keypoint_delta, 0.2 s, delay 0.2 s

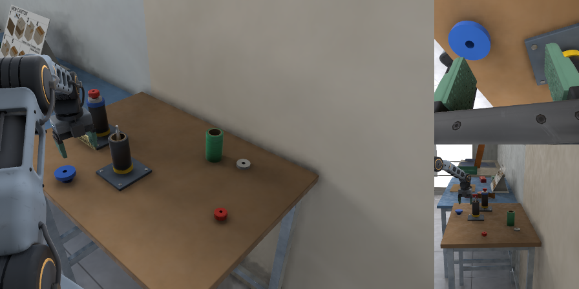R -385 564 795, 0 100 0, 76 0 65, 77. Base. Camera 662, 2 57 82, 100 -3 0

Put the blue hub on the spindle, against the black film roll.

R462529466498500500498500500 B500500500
